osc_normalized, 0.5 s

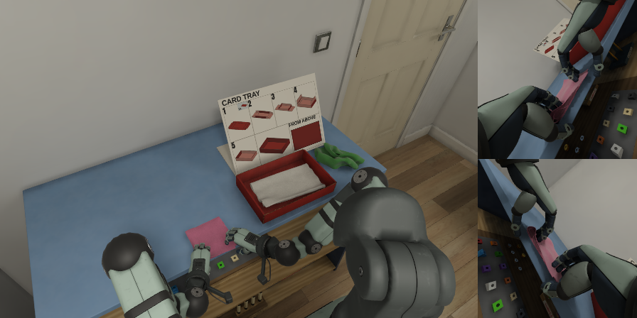R 470 -34 3, 41 24 -88, 77 43 48, 31, tips 13 17 105, 17 61 105, 3 61 105, -11 62 102. L 469 61 3, 42 -21 -88, -79 39 -47, 33, tips 13 -17 104, 18 -62 105, 3 -62 105, -11 -63 102. Base. Camera 8 190 911, 63 -33 -71, -46 -89 0

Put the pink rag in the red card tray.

[-0.002, 0.009, -0.002, 0.000, 0.000, 0.000, 0.47, 0.001, 0.017, -0.001, 0.000, -0.013, 0.000, 0.000, -0.019, -0.003, 0.000, -0.013, 0.000, 0.004, -0.012, 0.003, 0.000, 0.000, 0.000, 0.43, 0.000, -0.024, -0.002, -0.001, 0.019, 0.000, -0.004, 0.014, -0.002, 0.000, 0.017, 0.000, 0.000, 0.000, 0.000]
